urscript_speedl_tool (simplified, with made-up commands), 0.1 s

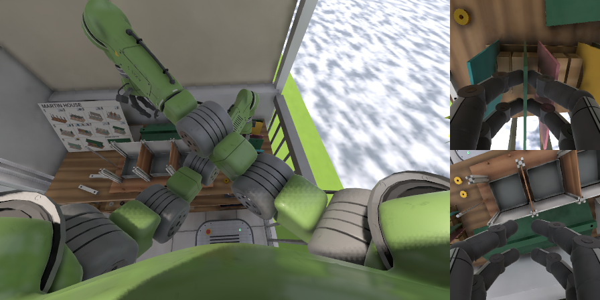R -257 402 394, 0 100 0, -98 0 20, 13, tips 18 -15 147, 18 15 147, -18 14 146, -18 -14 147. L 99 661 456, 5 100 -1, 10 0 99, 0, tips 18 7 146, 18 -7 146, -18 -6 146, -18 7 146. Base. Camera 830, 0 87 50, 100 0 0

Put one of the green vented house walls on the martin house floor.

right: speedl(in_tool([0.000, 0.000, 0.000, 0.00, 0.00, 0.00]), a=5)
right: rq_move(229)
right: set_thumb([0.000, 0.000, 0.000])
right: set_index([0.000, 0.000, 0.000])
right: set_middle([0.000, 0.000, 0.000])
right: set_ring([0.000, 0.000, 0.000])
left: speedl(in_tool([0.000, 0.007, -0.094, 0.00, 0.00, 0.00]), a=5)
left: rq_move(255)
left: set_thumb([0.000, 0.000, 0.000])
left: set_index([0.000, 0.000, 0.000])
left: set_middle([0.000, 0.000, 0.000])
left: set_ring([0.000, 0.000, 0.000])
set_base([0.000, 0.000, 0.00])
